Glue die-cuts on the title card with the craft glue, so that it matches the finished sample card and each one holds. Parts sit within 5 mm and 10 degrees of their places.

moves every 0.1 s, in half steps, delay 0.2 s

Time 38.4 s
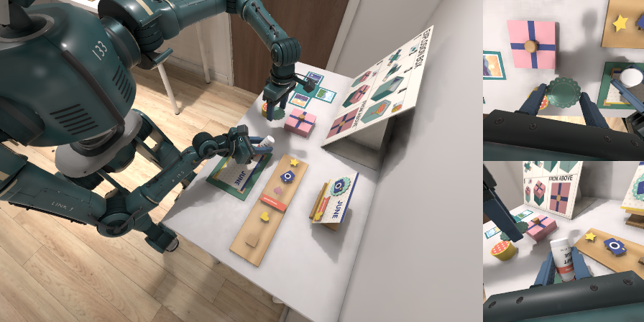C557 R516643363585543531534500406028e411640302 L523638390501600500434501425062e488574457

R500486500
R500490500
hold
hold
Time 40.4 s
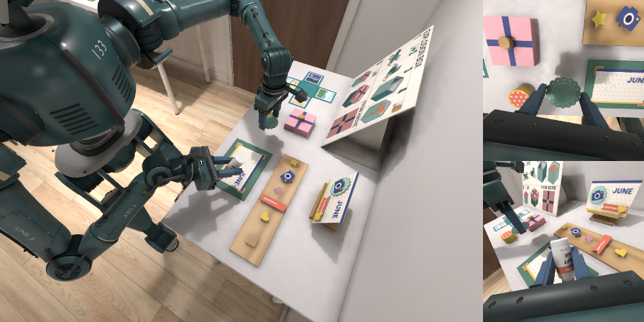C557 R489633334585543531534500406029e389641275 L515639379501600500434501425062e493575451

R465498448 L475508468
R464500446 L475510468
R462500445 L476512468
R465500448 L475512470
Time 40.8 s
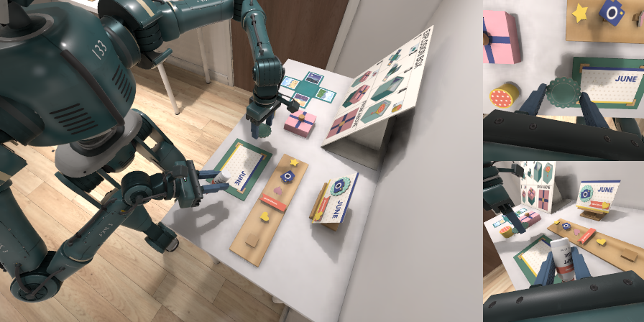C557 R481633322585543531534500406029e377637264 L509641372501600500434501425062e496576445

R467500452 L477514471
R472500459 L479516472e513500473
R480500470e470472472 L479518472
R490500485 L479522472
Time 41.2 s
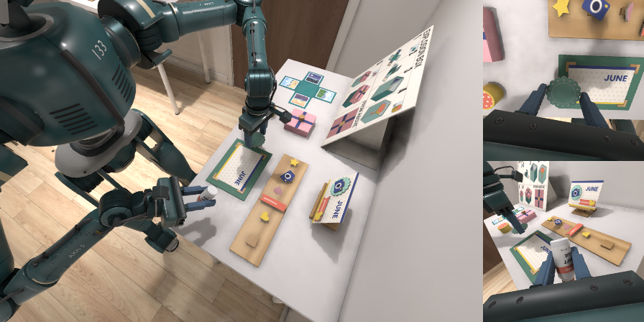C557 R473633311585543531534500406029e365630255 L504644365501600501434501425062e499577439

L481526476
L483528477
L485530478
L487526482
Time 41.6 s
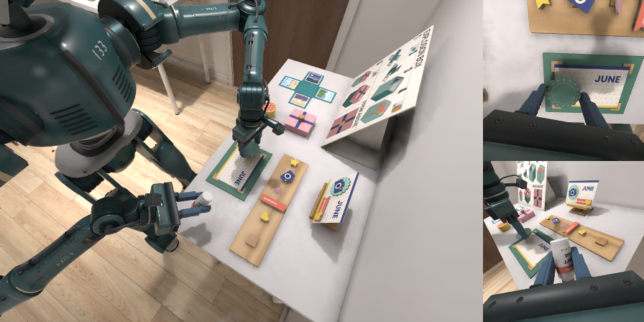C557 R472633310585543531534500406029e364628253 L500650359501600501434501425062e501580433

L492518486e505502482
L495510493
hold
L500500500
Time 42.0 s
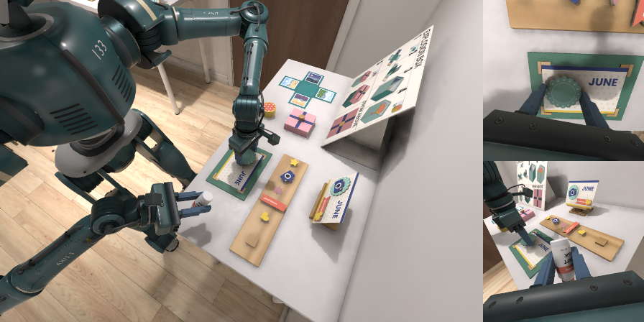C557 R472633310585543531534500406029e364628253 L498654356501600500434501425062e503581429

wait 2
L502502501
L503506502
L502508501
L500506500
L500506500
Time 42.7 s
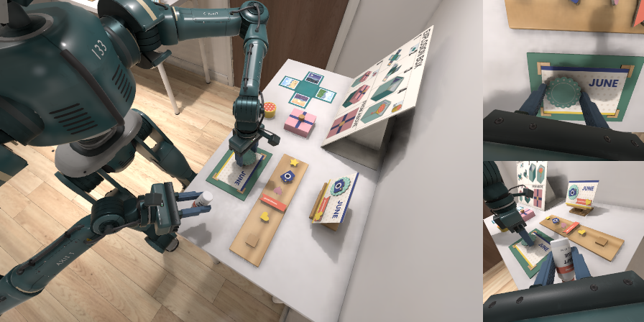C557 R472633310585543531534500406029e364628253 L498655356501600500434501425062e502582430

hold
L499504502
hold
L500502500
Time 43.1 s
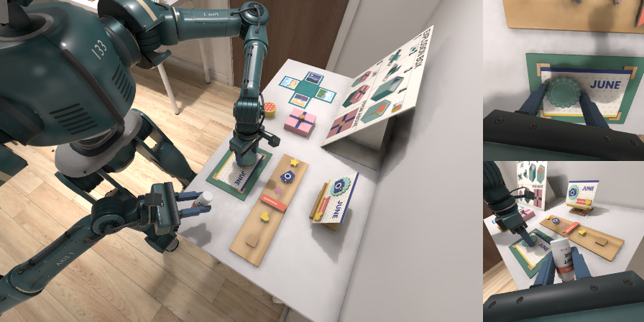C557 R472633310585543531534500406029e364628253 L498656356501600500434501425062e502582430

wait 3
L500500500500500500505
L500500500500500500514
L500500500500500500512
hold
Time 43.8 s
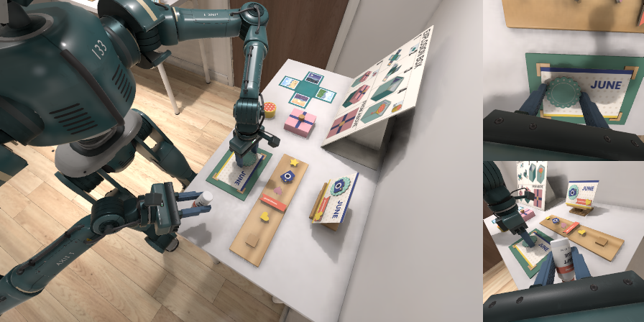C557 R472633310585543531534500406029e364628253 L498656356501600500434501425062e502582430

hold
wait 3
L500496500
L500490500
L500488500
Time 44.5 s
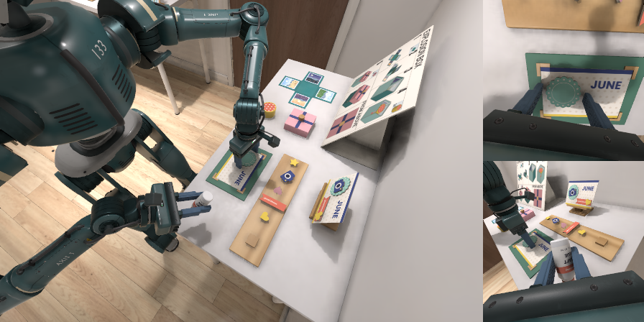C557 R472633310585543531534500406029e364628253 L498656356501600500434501425074e502582430

L500490500
L500492500
hold
hold
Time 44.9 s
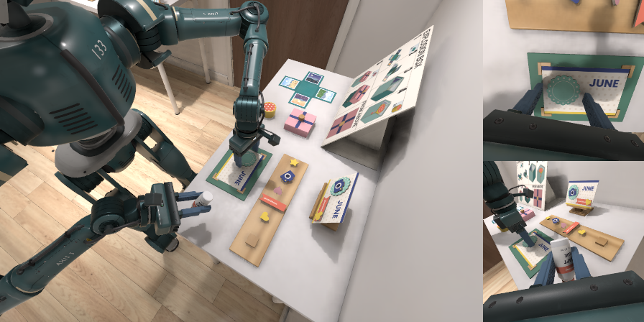C557 R472633310585543531534500406029e364628253 L498654356501600500434501425074e502581430

L502500501500500500496
hold
L500500500500500500496
hold
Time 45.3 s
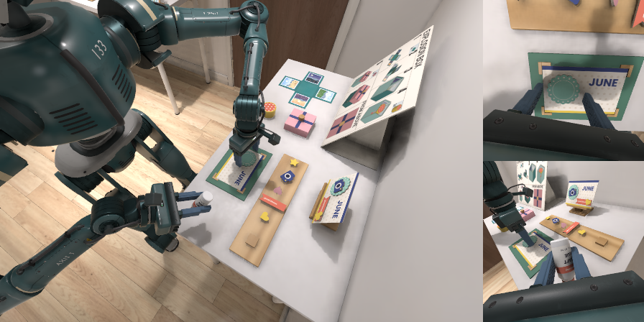C557 R472633310585543531534500406029e364628253 L498654357501600500434501425070e502581430

L500500500500500500496
hold
L500500500500500500496
hold
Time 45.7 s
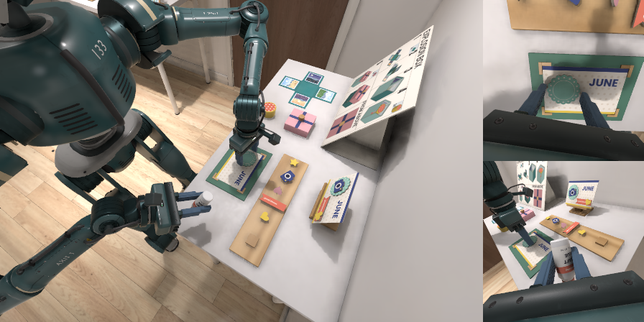C557 R472633310585543531534500406029e364628253 L498654357501600500434501425063e502581430

L500500500500500500496
hold
L500500500500500500496
hold
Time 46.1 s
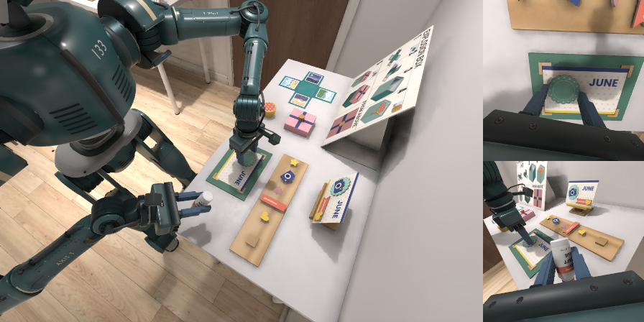C557 R472633310585543531534500406029e364628253 L498654357501600500434501425055e502581430

L500500500500500500496
hold
L500500500500500500496
hold
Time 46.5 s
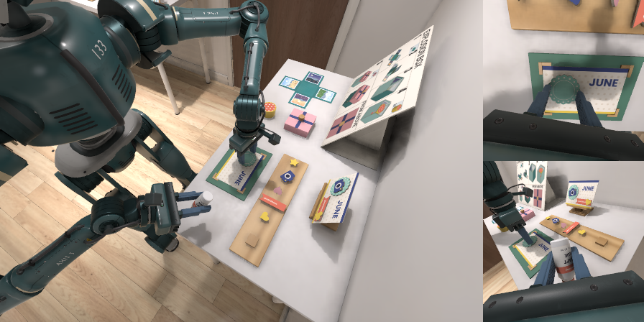C557 R472633310585543531534500406029e364628253 L498654357501600500434501425047e502581430

L500500500500500500496
hold
L500500500500500500496
hold
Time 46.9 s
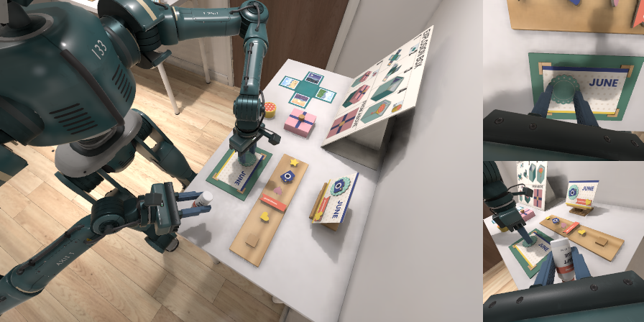C557 R472633310585543531534500406029e364628253 L498654357501600500434501425039e502581430

L500500500500500500496
hold
L500500500500500500496
hold
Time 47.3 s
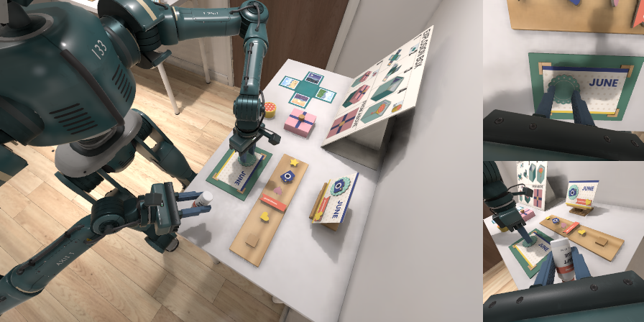C557 R472633310585543531534500406029e364628253 L498654357501600500434501425031e502581430

L500500500500500500496
hold
L500500500500500500496
hold
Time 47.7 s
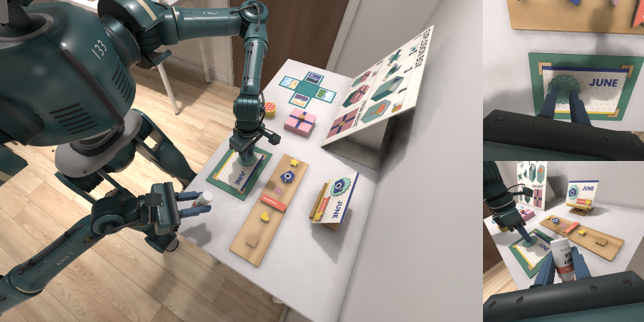C557 R472633310585543531534500406029e364628253 L498654357501600500434501425023e502581430

L500500500500500500497
L501502498
L501506498
L500508500
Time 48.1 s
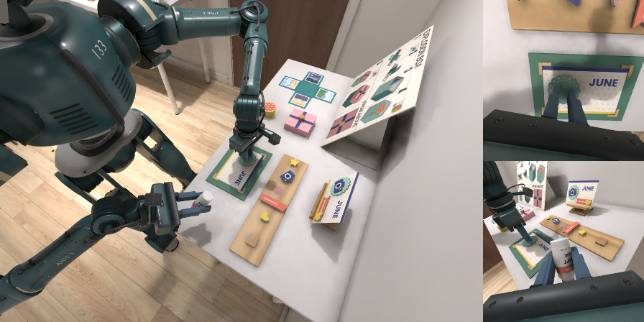C557 R472633310585543531534500406029e364628253 L498654357501600500434501425016e502581430

L497508501
L497506501
L498504499
L500504500
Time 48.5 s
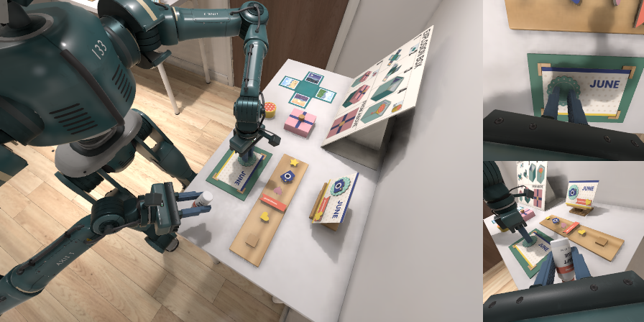C557 R472633310585543531534500406029e364628253 L498655356501600500434501425016e502582430

L500504500
hold
hold
hold
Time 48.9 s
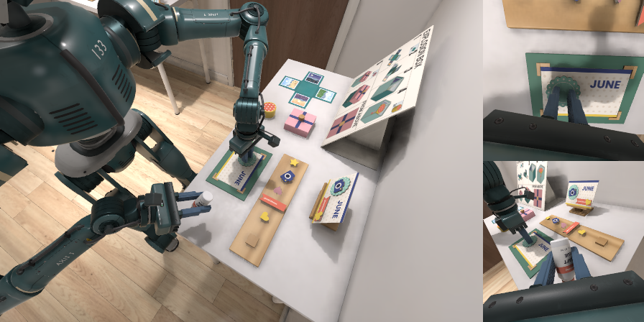C557 R472633310585543531534500406029e364628253 L498656356501600500434501425016e502582430

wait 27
L500492500
L500482500
L501474498
L501472498500498500516
L504476493500496500500
L506480485500494500500
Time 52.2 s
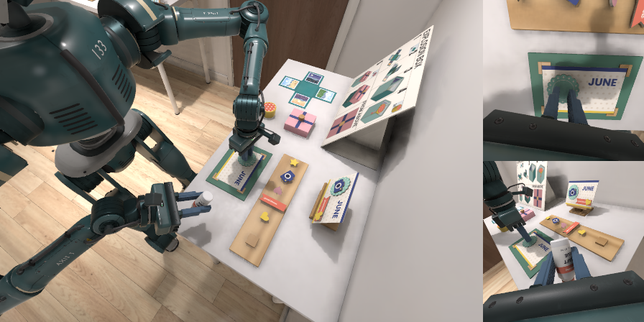C557 R472633310585543531534500406029e364628253 L498652356501600500434501425016e502581430

L509484475500494500500
L514488467500494500500
L518488460500494500500
L518488455500494500500
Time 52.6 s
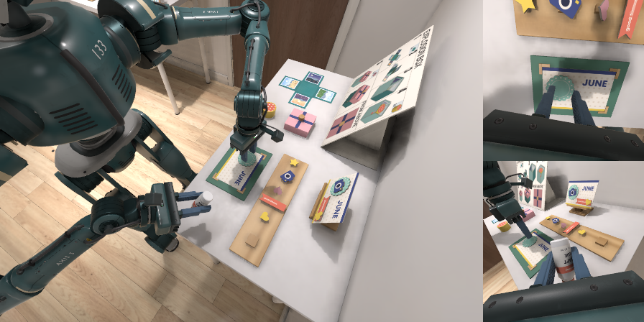C557 R472633310585543531534500406029e364628253 L500647352501600500437501422032e504580425

L521490450500494500500e509492450
L522492448500494500500
L521494450500494500500
L520496452500494500500
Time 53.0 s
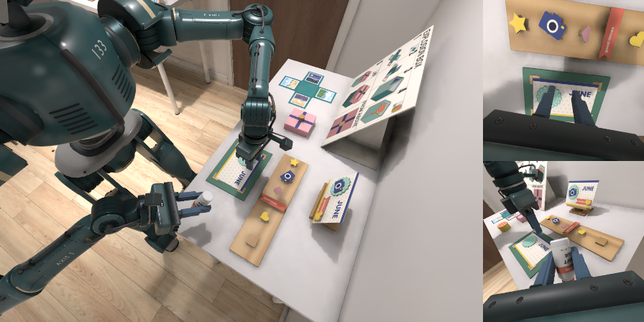C557 R472633310585543531534500406029e363628253 L504645342500600501441501419032e506578415

L519500458
L520502461498496499500
L521502462498494499500
L521504462
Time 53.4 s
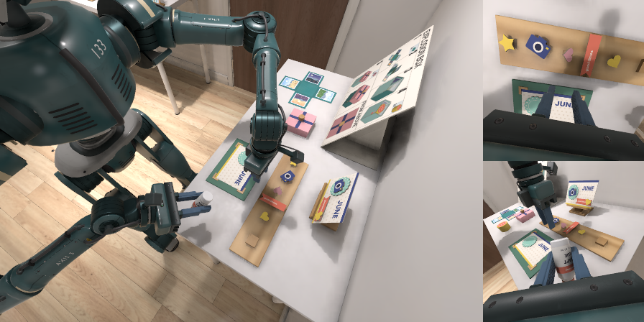C557 R472633310585543531534500406029e363628253 L509645332500600501444501417032e506579405

L520506461500496500500
L519508462500494500500
L518510464
L518512469499496497500
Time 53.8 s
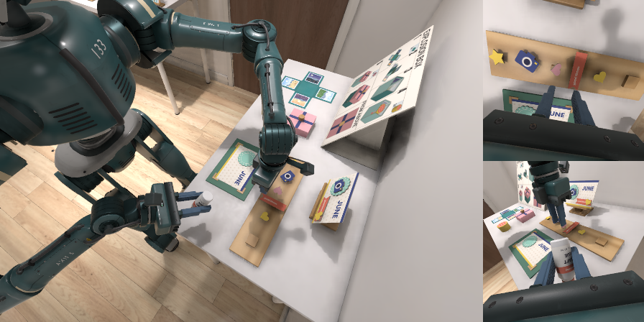C557 R472633310585543531534500406029e363628253 L513646323500600501447500415032e505581396

L514512476
L510510483500498500500
L506504490
hold
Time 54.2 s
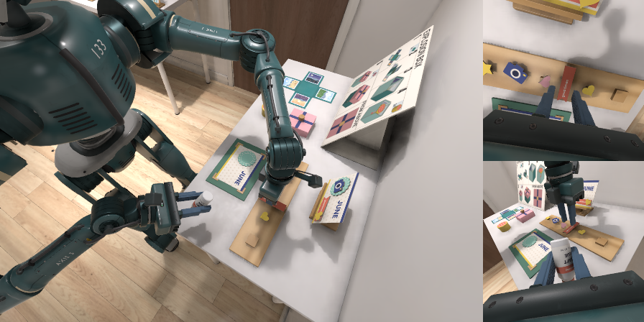C557 R472633310585543531534500406029e363628253 L517648317500600501450501414032e504582390

hold
hold
L502504501
L501508503
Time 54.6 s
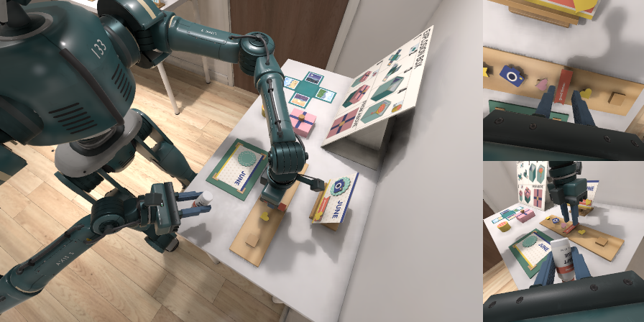C557 R472633310585543531534500406029e363628253 L517648316500600501450501413032e504582389

L499512502e502498501
Re501504498 L499512502
L497510501
L497510501
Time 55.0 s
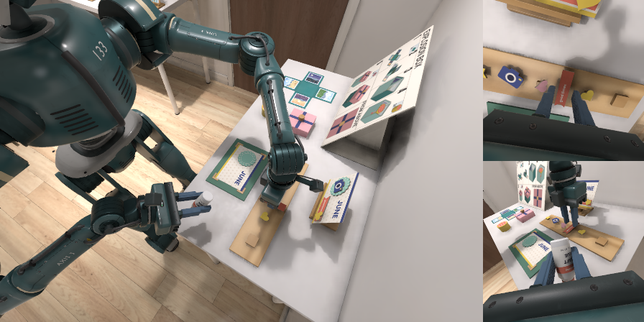C557 R472633310585543531534500406029e364629253 L517651316500600501450501413032e504582389

L499514502
L500512500
L499510502
L499508502
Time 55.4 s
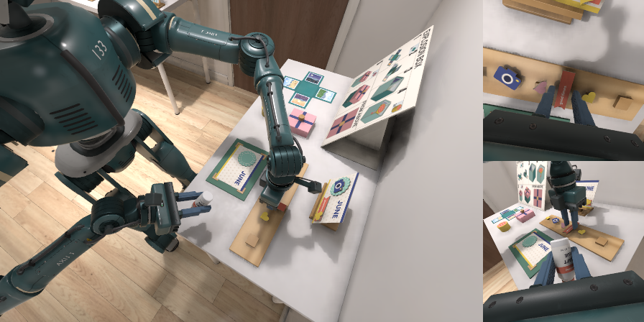C557 R472633310585543531534500406029e364628253 L517653316500600501450501413032e504583389

L500506500
hold
L500500500
hold
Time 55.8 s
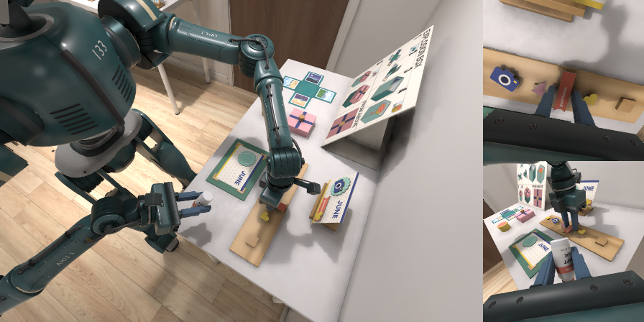C557 R472633310585543531534500406029e364628253 L517654316500600501450501413032e504584389

L500500500500502500497
L500500500500502500496
L501498498
L501498498500500500497
hold
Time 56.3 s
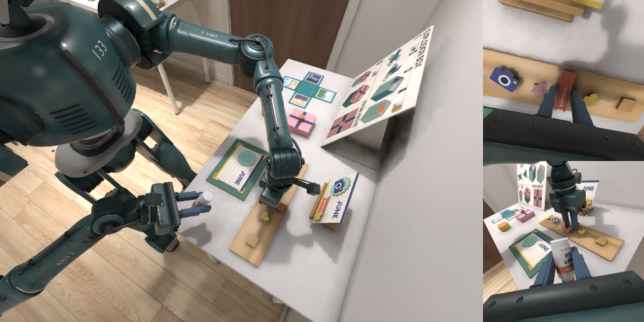C557 R472633310585543531534500406029e364628253 L517654316500600501449501414028e504584389

L500500500500500500497
hold
L500500500500500500497
hold
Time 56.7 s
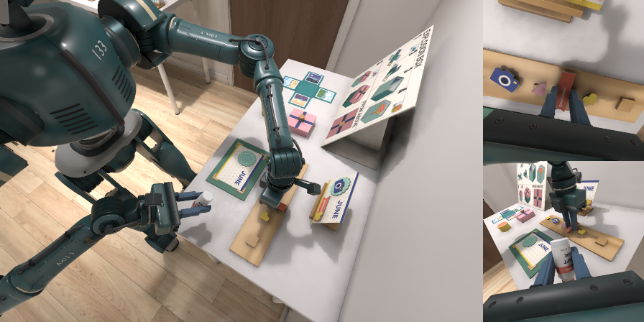C557 R472633310585543531534500406029e364628253 L517654316500600501449501414021e504584389

hold
L500500500500500500496
L500500500500500500509
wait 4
L500482500
L499464502
L499460502500504500500
L500468500500508500500
L501478498500518500500
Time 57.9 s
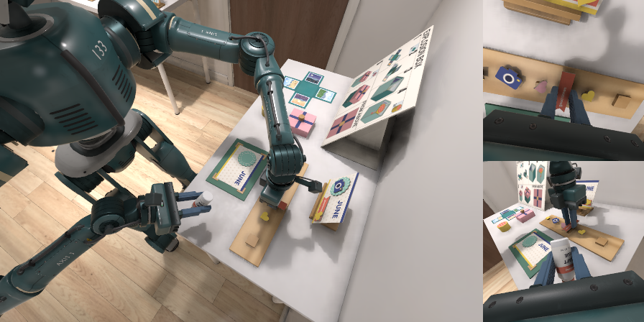C557 R472633310585543531534500406029e364628253 L517649316500600501449501414022e504581390

L500486500500526500500
L499490502500528500500
L501490503500530500500
R504498509 L501492503500530500500
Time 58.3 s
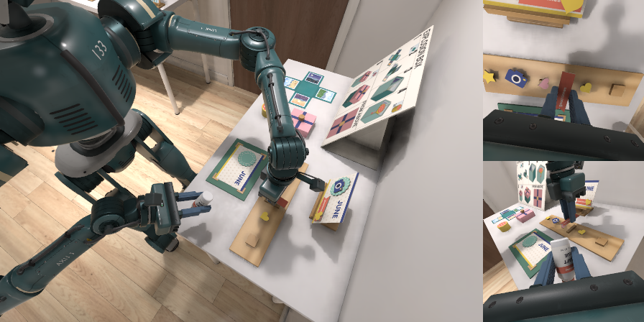C557 R472633310585543531534500406029e364628253 L517645316500600500436501423022e505579390

R509498521 L500492504500530500500
R513498530 L500492504500530500500
R515500538 L500494504500530500500
R520500543 L499494506500530500500
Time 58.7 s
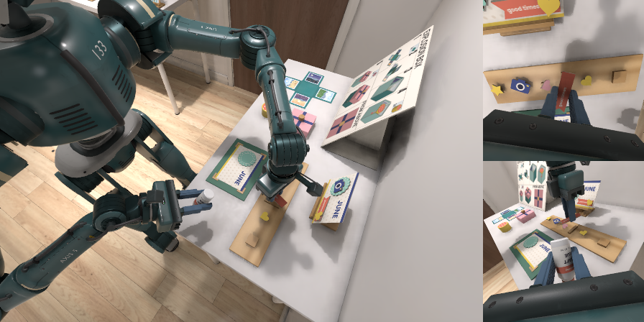C557 R473632313585543531534500406029e367632256 L517643317501600500420501440022e505579391

R520500546 L501494507500530500500
R519502545 L501494507500528500500
R520502543 L501494507500530500500
R521502541 L501494507500530500500e501490507
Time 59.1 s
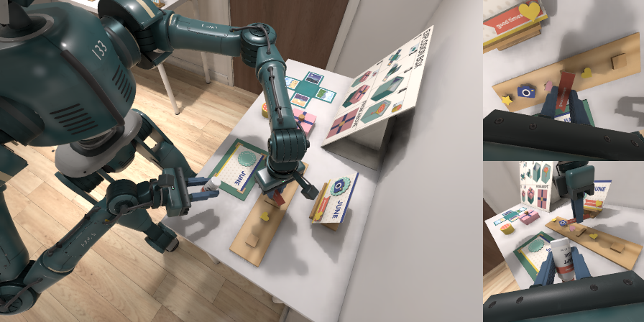C557 R478633324585543531534500406029e375638265 L517641319501600500407501463022e505578393

R521502541e532518536 L500496509500530500500
R521506541 L500498509500528500500e502494508
R522506542 L501498510500530500500
R522500542 L500494512500530500500
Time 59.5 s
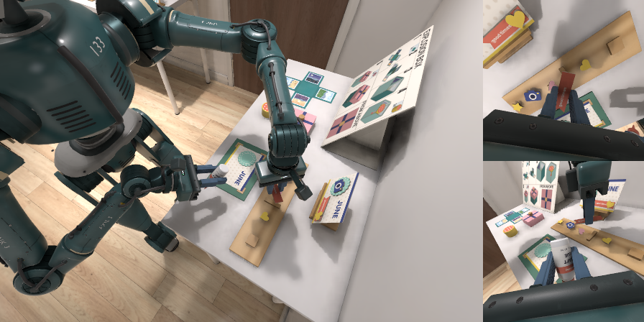C557 R482634332585543531534500406029e382642273 L516641320501600500402501482022e505577395

R523504540 L498498512500530500500
R525504541 L499498511500530500500
R526504540 L499500511500530500500
R525504537 L499500513500528500500
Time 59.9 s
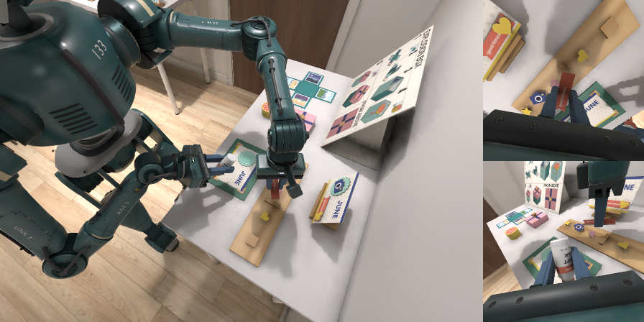C557 R488634341585543530534500406029e389644282 L516640323501600499400501506022e506577398

R523504536 L499500513500528500500
R523506536 L501500514502530501500
R524510534 L501500514502530501500
R524514532 L499500513500526500500
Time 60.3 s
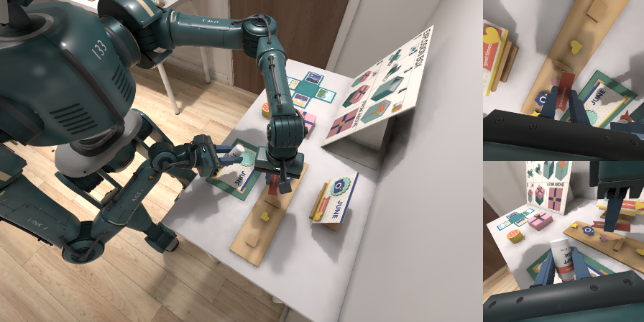C557 R493635349585543530534500406029e395645290 L516640326501600499404501528022e506577400

R523518529 L499500513500522500500
R520518522 L501500510500516500500
R512514516 L501500507500512500500
R505508507
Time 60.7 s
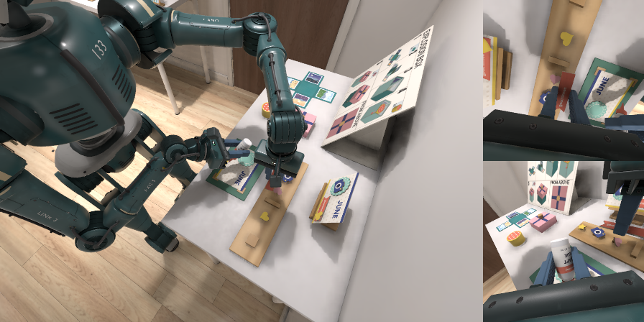C557 R499639356585543530534500406029e399645295 L516639329500600500411500546022e506577403

L500500500500502500500
hold
L500500500
R500500500500500500505
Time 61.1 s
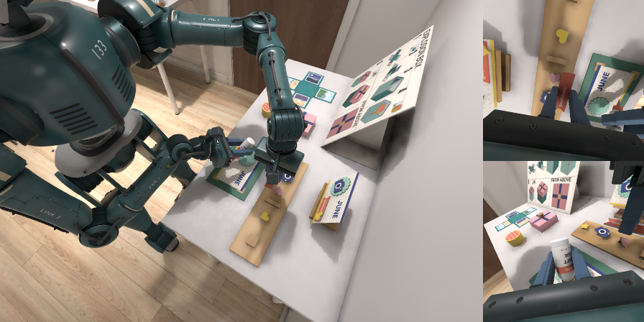C557 R500640358585543531534500406029e399645296 L516640329500600500413500550022e506577403

R500508500
R499516497
R499516497
R500512500
R500508500
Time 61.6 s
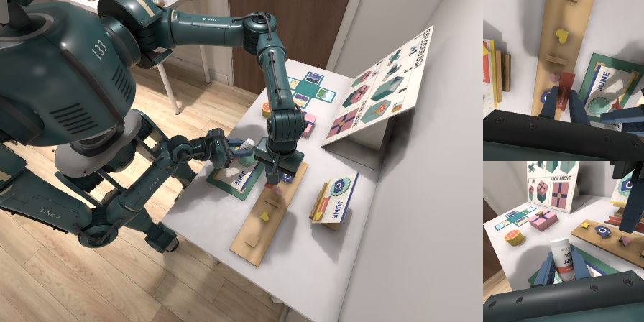C557 R500642357585543531534500406028e398645296 L516640329500600500413500550022e506577404

R500506500
hold
R500502500
hold
